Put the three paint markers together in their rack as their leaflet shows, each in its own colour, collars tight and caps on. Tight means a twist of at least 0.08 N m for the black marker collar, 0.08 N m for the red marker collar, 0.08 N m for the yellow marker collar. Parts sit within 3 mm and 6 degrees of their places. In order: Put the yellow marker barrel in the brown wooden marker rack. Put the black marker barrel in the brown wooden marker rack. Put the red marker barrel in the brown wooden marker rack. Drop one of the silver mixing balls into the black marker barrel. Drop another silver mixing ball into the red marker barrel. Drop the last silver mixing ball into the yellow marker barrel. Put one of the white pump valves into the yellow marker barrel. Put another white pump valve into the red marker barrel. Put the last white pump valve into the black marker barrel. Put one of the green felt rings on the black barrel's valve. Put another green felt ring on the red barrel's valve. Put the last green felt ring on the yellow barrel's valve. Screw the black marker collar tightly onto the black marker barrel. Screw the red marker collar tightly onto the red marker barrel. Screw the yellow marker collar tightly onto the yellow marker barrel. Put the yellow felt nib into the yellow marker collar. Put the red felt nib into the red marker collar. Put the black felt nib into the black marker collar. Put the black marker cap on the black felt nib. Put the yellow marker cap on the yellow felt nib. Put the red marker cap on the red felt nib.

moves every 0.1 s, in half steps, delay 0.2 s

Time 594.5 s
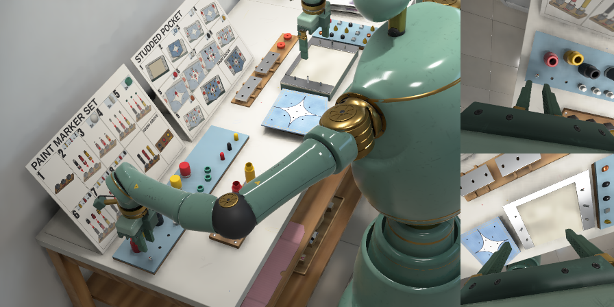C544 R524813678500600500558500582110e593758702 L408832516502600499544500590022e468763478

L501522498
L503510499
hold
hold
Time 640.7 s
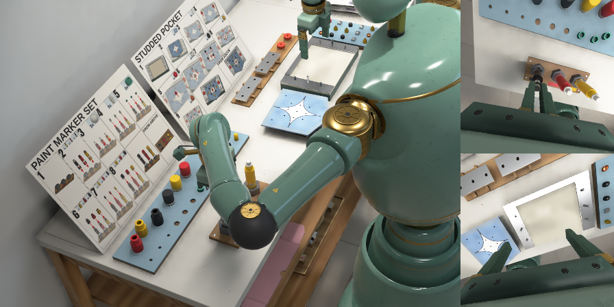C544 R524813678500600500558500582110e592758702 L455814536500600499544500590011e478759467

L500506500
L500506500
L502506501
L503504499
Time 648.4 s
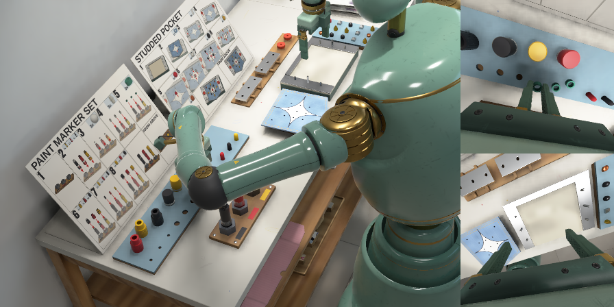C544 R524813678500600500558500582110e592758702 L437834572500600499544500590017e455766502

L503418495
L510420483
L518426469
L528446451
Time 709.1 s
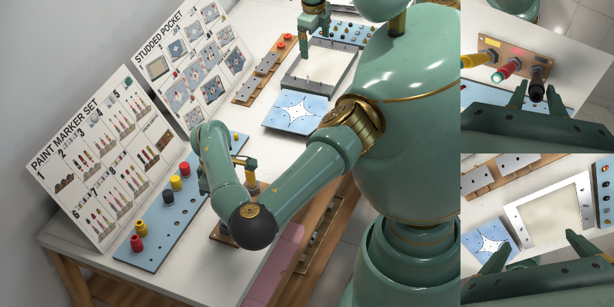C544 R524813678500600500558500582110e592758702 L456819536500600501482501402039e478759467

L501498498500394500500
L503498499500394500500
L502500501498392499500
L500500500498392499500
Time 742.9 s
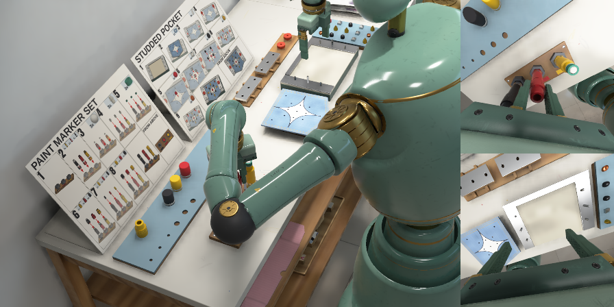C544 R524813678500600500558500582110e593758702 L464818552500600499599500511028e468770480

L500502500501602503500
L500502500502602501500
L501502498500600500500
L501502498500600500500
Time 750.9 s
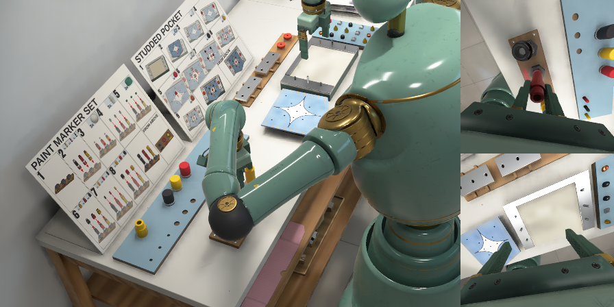C544 R524813678500600500558500582110e592758703 L464819551501600500456500590028e467767479

L500500500500596500500
L500498500500598500500
L500498500500598500500
L500500500500600500500
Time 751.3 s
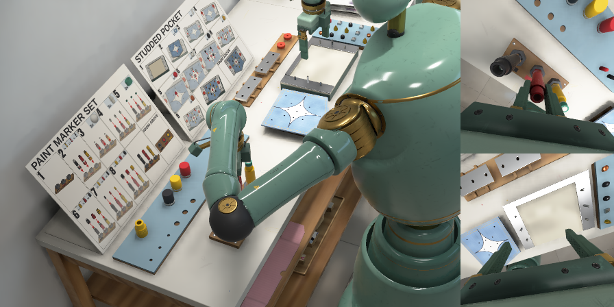C544 R524813678500600500558500582110e592758702 L464819552501600499522500598028e467768480

L501500498500600500500
L501500498500598500500
L501500498500600500500
L500500500500600500500
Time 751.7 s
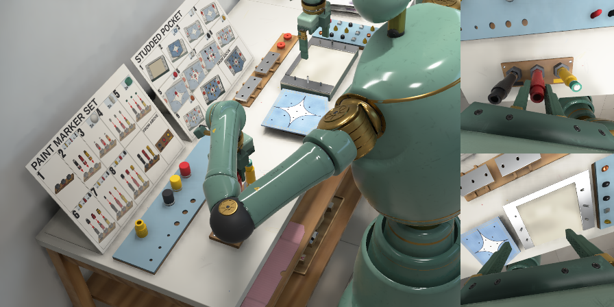C544 R524813678500600500558500582110e592758702 L464819552500600499583500555028e468769479

L500498500499600502500
L502498501499600502500
L501500498500600500500
L501500498500600500500
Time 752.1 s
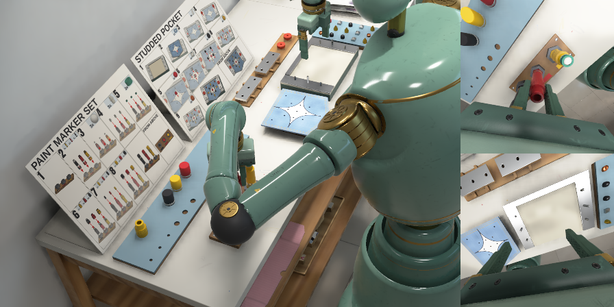C544 R524813678500600500558500582110e592758703 L464819552500600499598500482028e468771480

L501500498500600500500
L500500500500600500500
L500500500500598500505
L501498498500600500500
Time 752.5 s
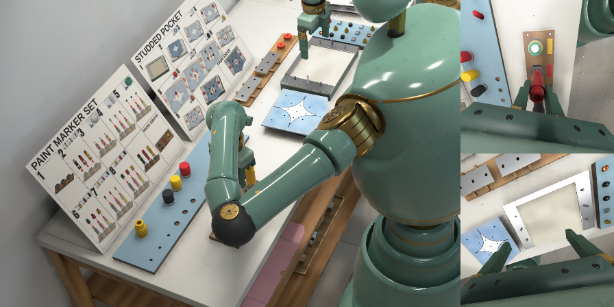C544 R524813678500600500558500582110e592758702 L464819552499600500558500419028e468772480

L503498499500600500500e503516502
L503500499500600500500e503518502
L501500498500598500500e502516501
L500500500500598500500
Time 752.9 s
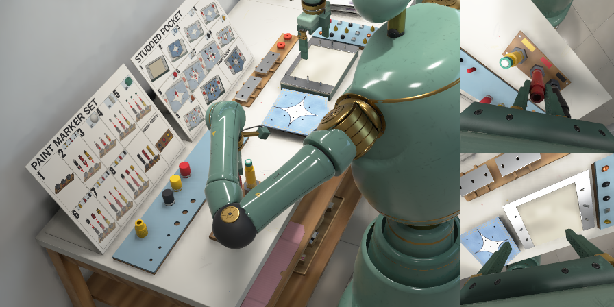C544 R524813678500600500558500582110e593758702 L464819552500600500486500401028e468775480

L500500500500598500500
L501500498500600500500
L501500498502600501500
L501500498500600500500
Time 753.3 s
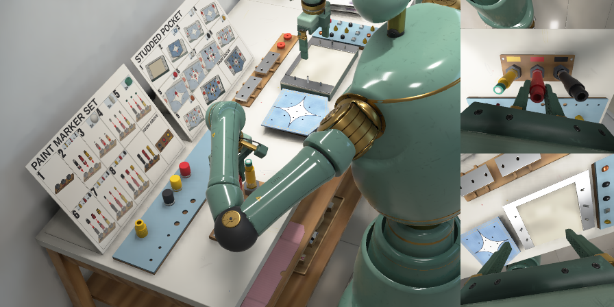C544 R524813678500600500558500582110e592758702 L464819551500600501422501438028e469778481

L500500500500600500500
L500500500500596500500e504526509
L500500500500576500500e505524507
L500500500500556500500e503516506
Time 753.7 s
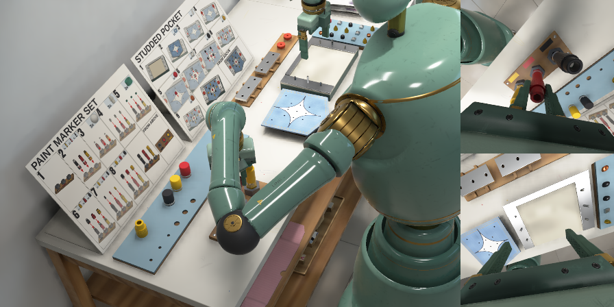C544 R524813678500600500558500582110e593758702 L464819551501600501400501509028e469782482

L501500498500530500500e501508503
hold
hold
hold
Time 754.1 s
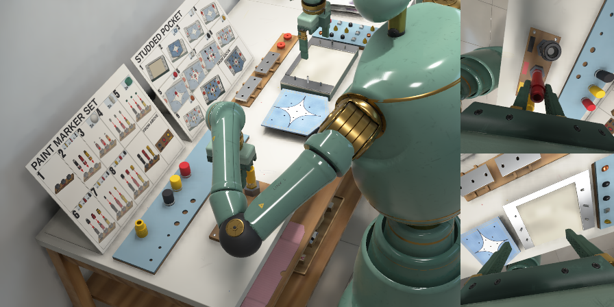C544 R524813678500600500558500582110e592758702 L464819551501600500410501543028e470785482

hold
hold
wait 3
L500500500500500500514
L500500500500500500511
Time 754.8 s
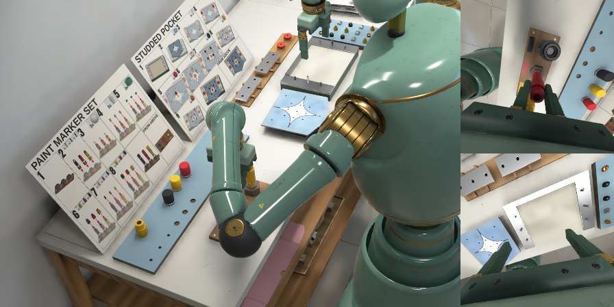C544 R524813678500600500558500582110e592758702 L464819551501600500410501543028e470785483

hold
L503498499
hold
L500498500500500500507
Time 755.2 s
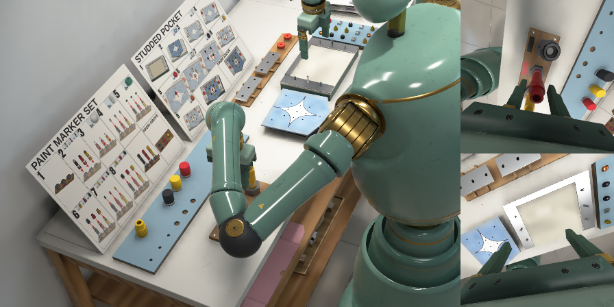C544 R524813678500600500558500582110e592758702 L464819551501600500410501543042e470785483

hold
hold
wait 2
L503500499500478500500
L503500499500452500500
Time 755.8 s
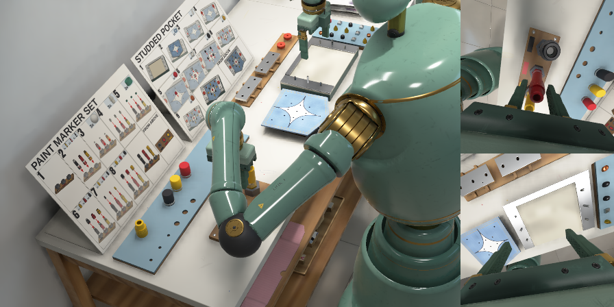C544 R524813678500600500558500582110e592758702 L464819551501600500410501543039e470785483

L501498498500424500500
L500498500500404500500
L500500500500396500500
L500498500500394500500
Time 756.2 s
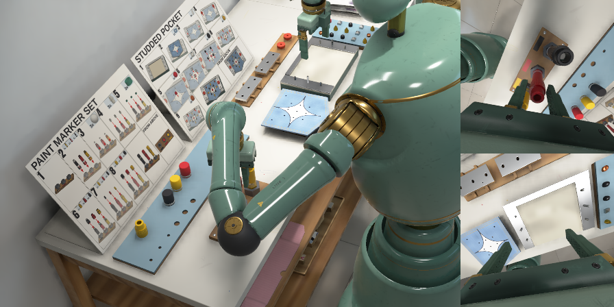C544 R524813678500600500558500582110e592758702 L464819551501600501400501500039e469780481

L500498500500394500500
L501500498500392500500
L503500499500394500500
L503498499500396500500
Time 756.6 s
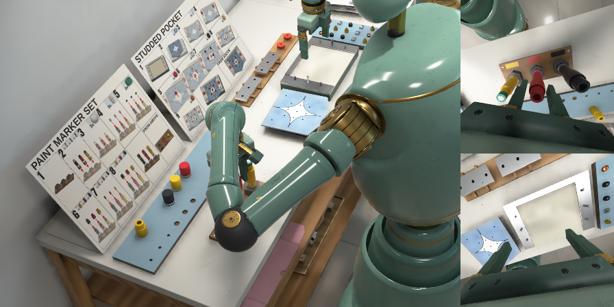C544 R524813678500600500558500582110e592758702 L464819551500600501432501427039e468776480

L500498500500394500500
L500498500500392500500
L500498500500394500500
L500500500500394500500
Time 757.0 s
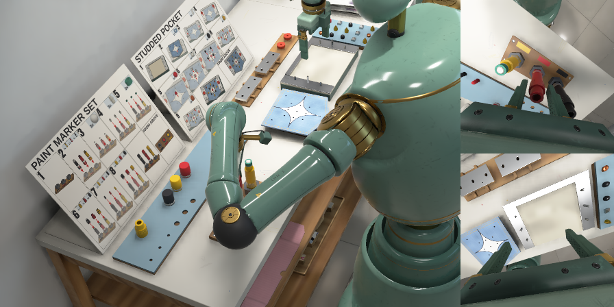C544 R524813678500600500558500582110e592758702 L464819552500600501506501400039e468773479

L501500498500394500500
L501498498500394500500
L500498500500394500500
L500500500500394500500
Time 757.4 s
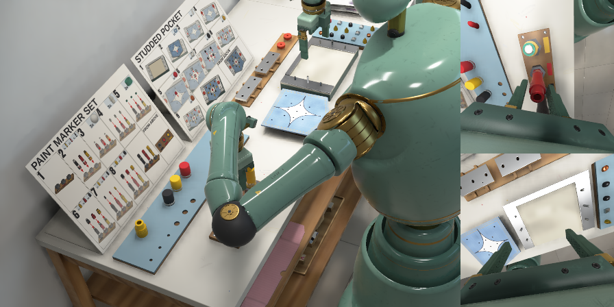C544 R524813678500600500558500582110e592758702 L464819552499600500577501437039e468771479

L500500500500394500500
L502498501500392500500
L503498499500392500500
L503500499501394498500
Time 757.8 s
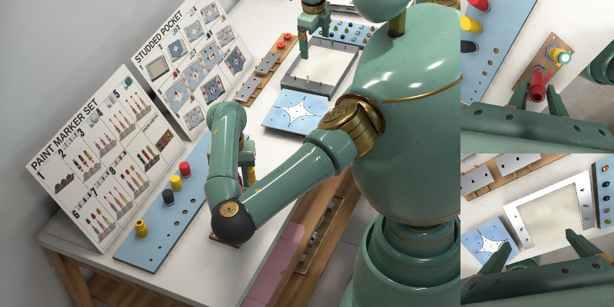C544 R524813678500600500558500582110e592758702 L464819552499600499599501513039e468769479

L500500500501394498500
L500498500500394500500
L500498500500394500500
L503498499500394500500
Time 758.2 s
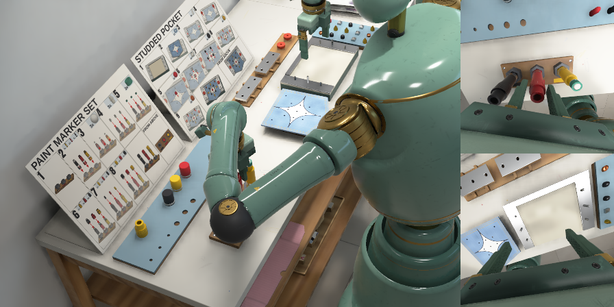C544 R524813678500600500558500582110e592758702 L464819552500600499558500581039e467768480

L501500498500394500500
L500500500500398500500
L500500500500416500500
L503498499500440500500
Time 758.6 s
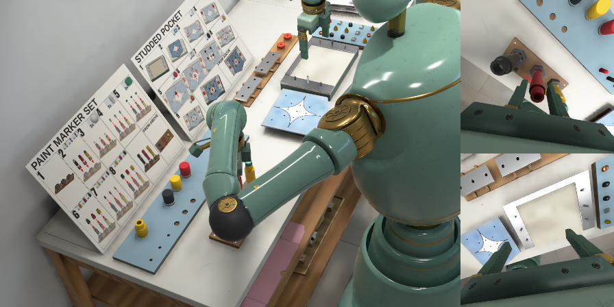C544 R524813678500600500558500582110e592758702 L464819552501600499481501598039e467767480

L503498499500468500500
hold
hold
L500500500500500500495
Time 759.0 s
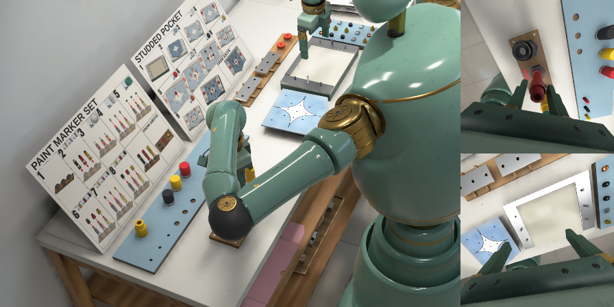C544 R524813678500600500558500582110e592758702 L464819552501600500446501584039e467766480

hold
hold
L501498498500502500495
hold
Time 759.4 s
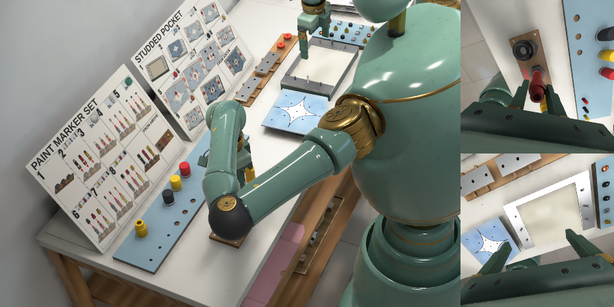C544 R524813678500600500558500582110e592758702 L464819552501600500446501584034e467767480

L500498500502500501495
hold
L501500498500500500495
hold
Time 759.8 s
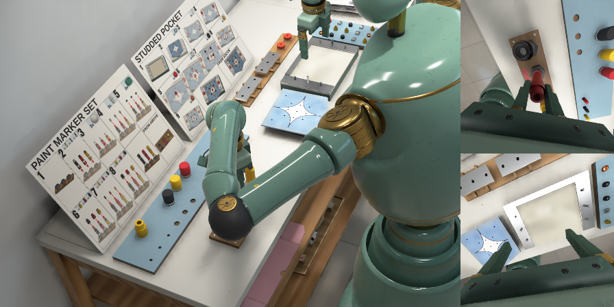C544 R524813678500600500558500582110e592758702 L464819552501600500446500584028e467766479

hold
L500500500500520500500
L500500500500546500500
L500500500500570500500
L500500500500588500500
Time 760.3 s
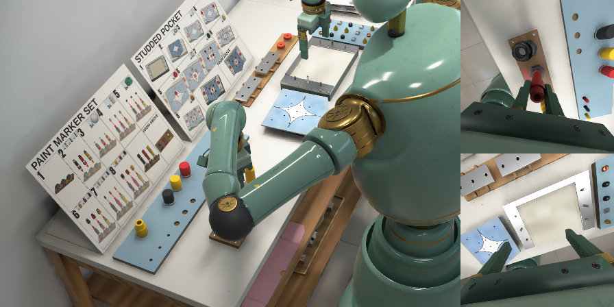C544 R524813678500600500558500582110e592758702 L464819552501600500456500590028e467767479

L501500498500598500500
L501500498500600500500
L500500500500598500500
L500500500500598500500
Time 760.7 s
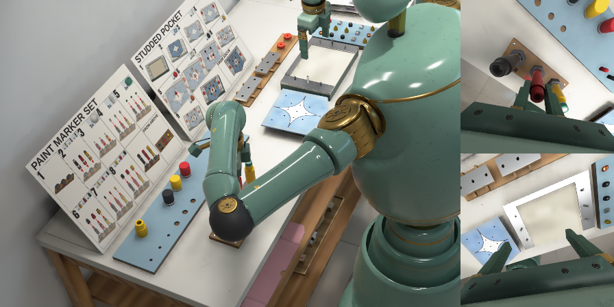C544 R524813678500600500558500582110e592758702 L464819552501600500523500597028e467768479

L501500498499600502500
L503500499499600502500
L500500500500600500500
L500500500500600500500
